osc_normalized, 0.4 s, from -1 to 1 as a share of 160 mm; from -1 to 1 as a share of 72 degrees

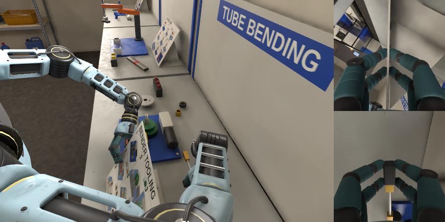R 457 -349 102, 2 3 -100, -85 52 0, 13, tips 18 -15 131, 19 15 131, -19 15 131, -19 -15 131. L 345 -90 114, -67 -56 -49, 74 -44 -51, 0, tips 19 4 130, 19 -8 131, -19 -8 130, -19 4 130. Base. Camera 147 -520 685, 54 57 -62, 73 -68 2

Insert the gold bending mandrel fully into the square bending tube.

[0.000, 0.000, 0.000, 0.000, 0.000, 0.000, 1.00, 0.000, 0.000, 0.000, 0.000, 0.000, 0.000, 0.000, 0.000, 0.000, 0.000, 0.000, 0.000, -0.100, 0.045, 0.003, 0.001, -0.002, 0.035, 1.00, 0.000, 0.000, 0.000, 0.000, 0.000, 0.000, 0.000, 0.000, 0.000, 0.000, 0.000, 0.000, 0.000, 0.000, 0.000]
